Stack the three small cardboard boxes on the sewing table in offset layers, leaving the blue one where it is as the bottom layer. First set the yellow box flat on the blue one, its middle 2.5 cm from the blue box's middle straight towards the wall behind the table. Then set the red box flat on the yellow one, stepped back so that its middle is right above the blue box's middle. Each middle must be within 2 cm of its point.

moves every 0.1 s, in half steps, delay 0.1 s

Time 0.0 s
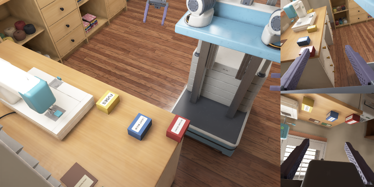C549 R505643488477546414597510479080e537545521 L612649389413531539546518587080e659560390

hold
R491498497505496504500
R476498489514488509500
R451494476529478521500
R428488459541466534500
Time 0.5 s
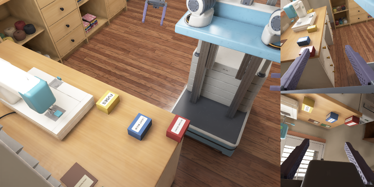C549 R503643487479550416598514484080e537545520 L612649389413531539546518587080e659560390

R415480441550456544500
R410476427556452550500
R413476417559450554500
R419482413561450554500
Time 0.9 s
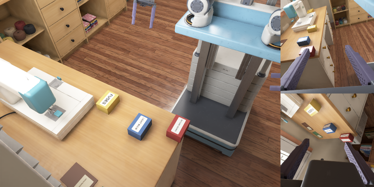C549 R489640477484568428591537515080e540540505 L612649389413531539546518587080e659560390

R424490417563452555500
R427498420562456557500
R427506425562460559500
R427514426561462561500
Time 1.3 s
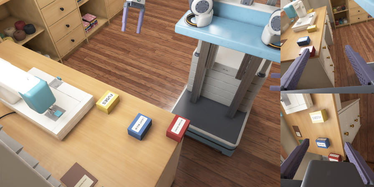C549 R477639463477584451567550555080e547538494 L612649389413531539546518587080e659560390

R429526427560462564500
R431538426557460565500
R439554429553458564500
R448564432546454560500
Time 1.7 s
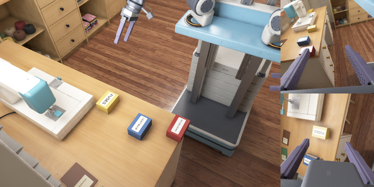C549 R465644451454585473534545583080e544538488 L612649389413531539546518587080e659560390

R456574433542448554500
R463586431538440548500
R468600431536432543500
R470610431529426538500
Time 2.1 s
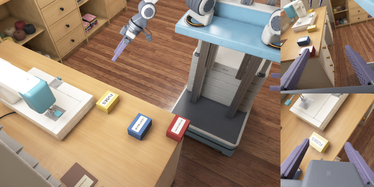C549 R457657440437574476494527596080e530544476 L612649389413531539546518587080e659560390

R473614435522420534500
R473614439515416529500
R479610448510414525500
R486600463505416521500
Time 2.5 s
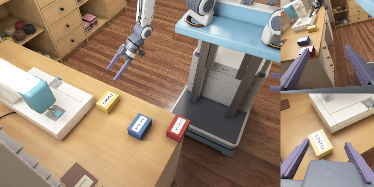C549 R452675429439566456448509585080e510560466 L612649389413531539546518587080e659560390

R492586480502426518500
R498566493500442513500
R502546501499460508500
R503524503499478504500
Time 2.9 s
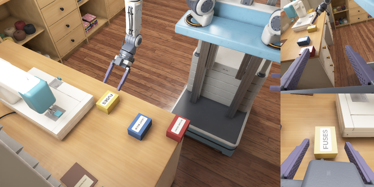C549 R451689425456561434417501556080e492578471 L612649389413531539546518587080e659560390

R503512503499490502500
hold
hold
hold
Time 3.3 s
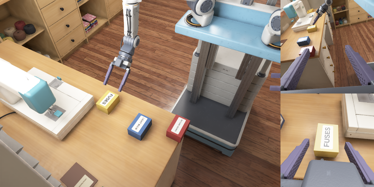C549 R451691425458560432415500552080e491580472 L612649389414531539546518587080e659560390

R495508492
R487522483
R480540467
R473554456
R469560450
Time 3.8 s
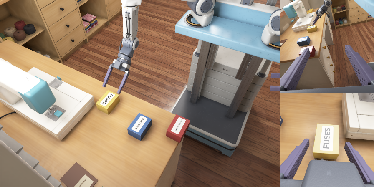C549 R449694422458560432415500552080e490583470 L612649389414531539546518587080e659560390

R470562449
R472554456
R478544462
R482532472
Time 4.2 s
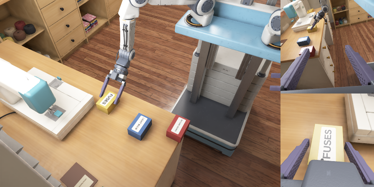C549 R444704414459560432415500552080e487594464 L612649389413531539546518587080e659560390

R490522481
R493512489
hold
hold
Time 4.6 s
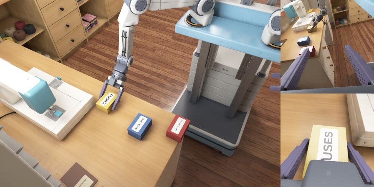C549 R442708410458560432415500552080e487599461 L612649389413531539546518587080e659560390

hold
R500500500500500500460
R500500500500500500460
R500500500500500500460
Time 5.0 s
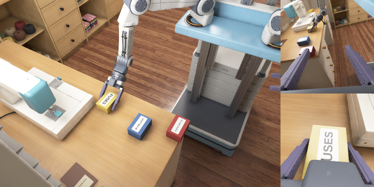C549 R442709410458560432415500552069e487600461 L612649389413531539546518587080e659560390

R499500502500500500490
R500498500500500500490
R503486499500500500490
R507472492
R522452476
R537440458
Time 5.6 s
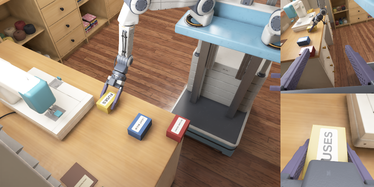C549 R442707410458560432415500552068e488598461 L612649389414531539546518587080e659560390

R556436433
R573440418
R584452405
R588462398
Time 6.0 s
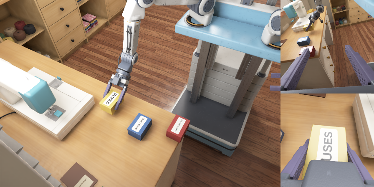C549 R450697400458560432415500552068e495588454 L612649389414531539546518587080e659560390

R592474395500498500500
R592482395
R589490401
R583494407
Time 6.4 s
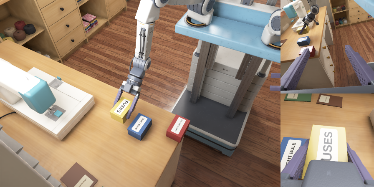C549 R465692383459561432415500552068e507583442 L612649389414531539546518587080e659560390

R566498424
R548502445
R526502469
hold
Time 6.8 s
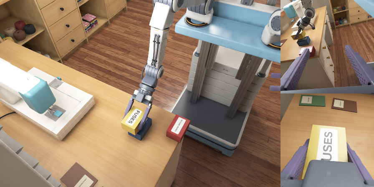C549 R477691370459561432414500552068e518583433 L612649389414531539546518587080e659560390

hold
hold
R500508500
R500516500
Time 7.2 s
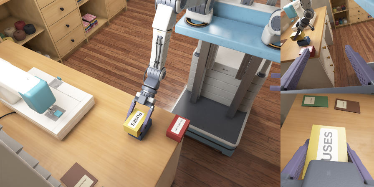C549 R479691368459561432414500552068e519584431 L612649389413531539546518587080e659560390

R500524500
R500522500
R500518500
R502514501
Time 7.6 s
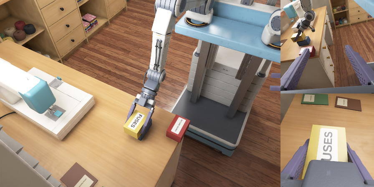C549 R479695368459560432414500552068e518586430 L612649389413531539546518587080e659560390

R500508500
hold
R499502502503500499500
hold
hold
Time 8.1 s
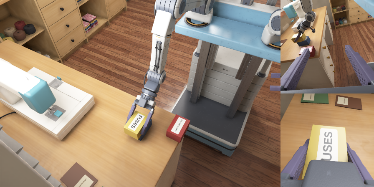C549 R479696368459561432414500552068e518588430 L612649389414531539546518587080e659560390

hold
R500502500500500500514
hold
hold
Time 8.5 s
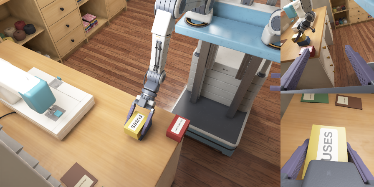C549 R479697368459561432414500552080e518588430 L612649389414531539546518587080e659560390

hold
R504492506
R509480516
R520460533
R533438550
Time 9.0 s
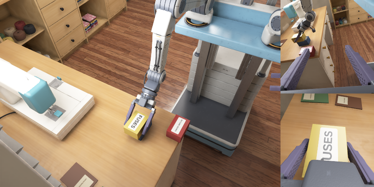C549 R480696369459561432414500552080e518587430 L612649389414531539546518587080e659560390

R552424562
R572422560
R594434551
R612450539
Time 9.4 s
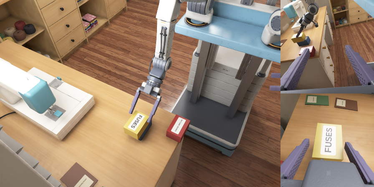C549 R487684378459561432414500552080e523574435 L612649389414531539546518587080e659560390

R622470527503500499500
R628488517
R629508509
R628526504
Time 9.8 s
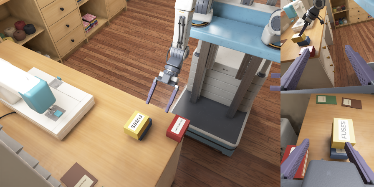C549 R509678384459562433414500552080e540566434 L612649389414531539546518587080e659560390

R618544503
R606558502
R584560503
R559554502501500498500
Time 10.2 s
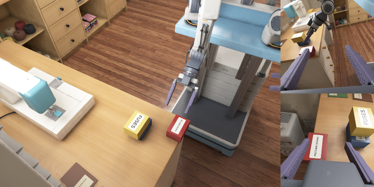C549 R527684384459562433415500552080e553571427 L612649389414531539546518587080e659560390

R535538504
hold
hold
hold
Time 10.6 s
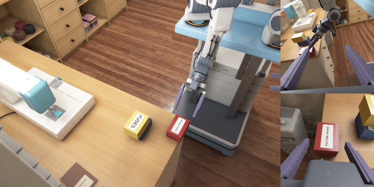C549 R535691385459562433415500552080e560578421 L612649389414531539546518587080e659560390

hold
R495510492
R490522481
R480540467500502500500
R473554456
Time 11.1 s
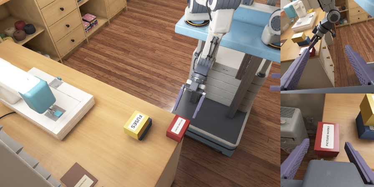C549 R534693384460562433415500552080e560580421 L613649389413531539546518587080e659560390

R469560450
R467560450
R472554456
R477544464
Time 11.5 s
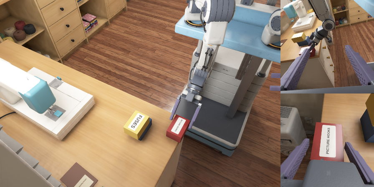C549 R529702376459562433415500553080e555589417 L612649389413531539546518587080e659560390

R484532473
R488522481
hold
hold
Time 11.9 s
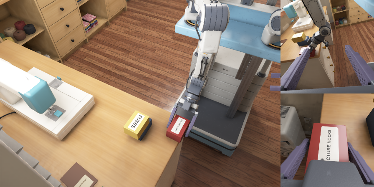C549 R526708370459562433415500553080e552595415 L612649389413531539546518587080e659560390

hold
hold
R500500500502500501460
R500500500502500501460
R500500500500500500460
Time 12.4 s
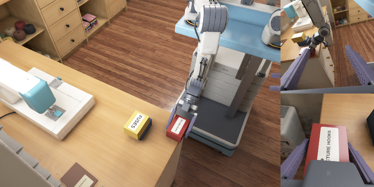C549 R526709370459562434415500553070e552596414 L612649389414531539546518587080e659560390

R500500500500500500490
R500494500500500500490
R500480500500500500490
R496458501
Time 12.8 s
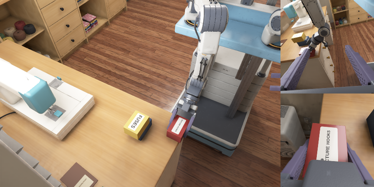C549 R526709370459563434415500553068e552596414 L612649389413531539546518587080e659560390

R485432501
R469410504
R447396504
R427394507
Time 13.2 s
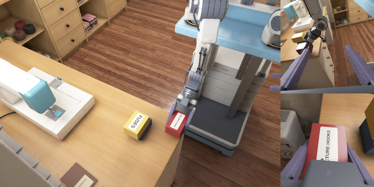C549 R523697370459563434415500553068e550586418 L612649389413531539546518587080e659560390

R409402509
R394418510
R381436512
R374458512499500502500
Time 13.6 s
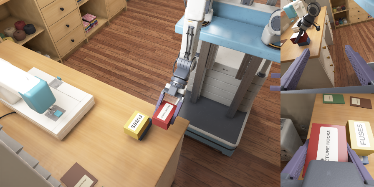C549 R505680372459563434415500552068e537570431 L612649389413531539546518587080e659561390

R376480512
R391496512
R418506508
R447508506
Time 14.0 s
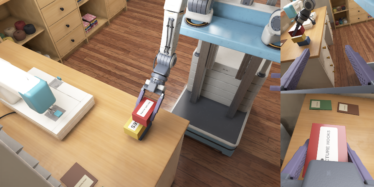C549 R487678373459562433415500552068e528569436 L612649389413531539546518587080e659560390

hold
hold
hold
hold
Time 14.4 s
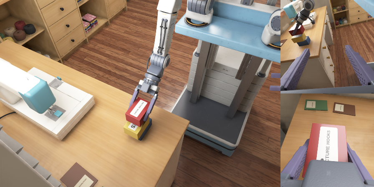C549 R483679374459562433415500552068e523571437 L612649389414531539546518587080e659560390

R500508500500498500500
R499516502
R499522502
R499522502
R500518500
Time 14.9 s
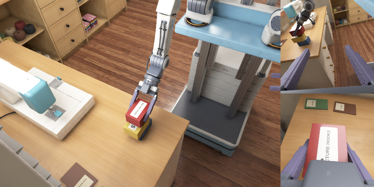C549 R483681374459562433414500552068e522572437 L612649389414531539546518587080e659560390

R500514500
R500508500
hold
hold
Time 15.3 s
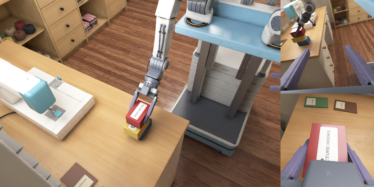C549 R483684374459562433414500552068e522575436 L612649389413531539546518587080e659560390

hold
R500500500500500500514
hold
hold
hold
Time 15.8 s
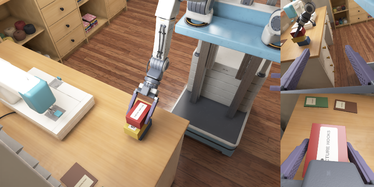C549 R483684374459562433414500552080e522575435 L612649389413531539546518587080e659560390

R504494508
R509482516
R520460533
R531434550
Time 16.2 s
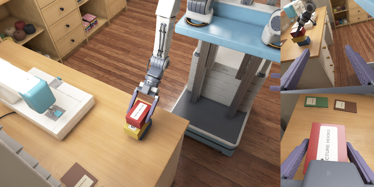C549 R483683375459562433414500552080e522574436 L612649389414531539546518587080e659560390

R539412561
R541398564
R537392556
R530390547
